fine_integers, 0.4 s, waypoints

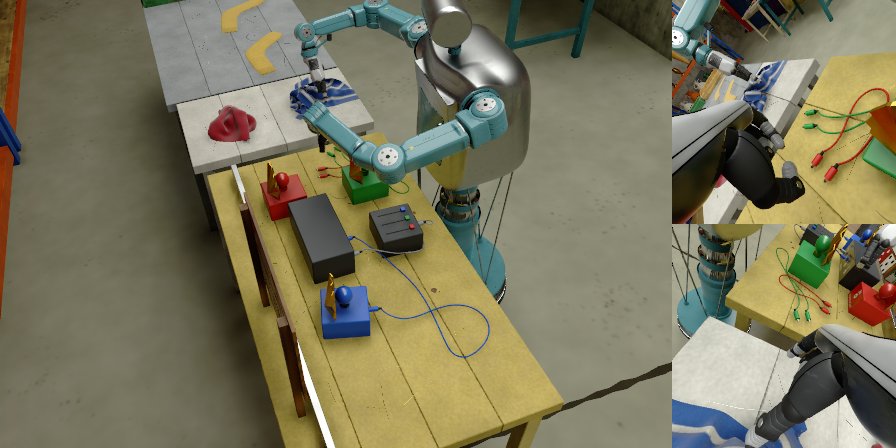R 388 -465 923, -20 -21 -96, 13 96 -24, 72, tips 15 -12 123, 15 105 124, 6 44 74. L 486 -85 946, 8 -3 -100, 29 96 0, 11, tips 18 -28 106, 18 -66 107, 6 -44 74. Base. Camera 788 1453 2159, -15 -69 -71, -96 26 -6
38751,-46464,92264,-2268,-29227,3441,7156,1513,-1194,12311,1509,10542,12353,640,4383,7406,48550,-8490,94605,4508,30210,-196,1124,1759,-2835,10628,1754,-6567,10748,590,-4351,7419,0,0,0

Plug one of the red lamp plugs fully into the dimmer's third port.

38766,-46446,92246,-2269,-29227,3442,7189,1500,-1170,12344,1502,10547,12349,638,4405,7414,48556,-9693,79462,4782,30514,-111,1145,1704,-2832,10651,1743,-6612,10759,571,-4345,7380,0,0,0
